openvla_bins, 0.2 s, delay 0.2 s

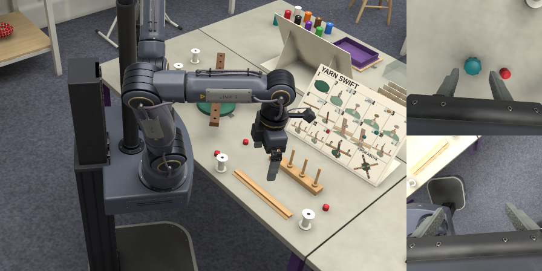R 157 61 1229, -7 75 66, 18 66 -73, 110. L -273 -292 2134, -6 75 66, 74 48 -47, 54. Base. Camera 1260, 7 -75 -66

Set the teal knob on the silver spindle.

128 128 128 128 128 128 255 127 131 133 129 121 122 125 128 128 128
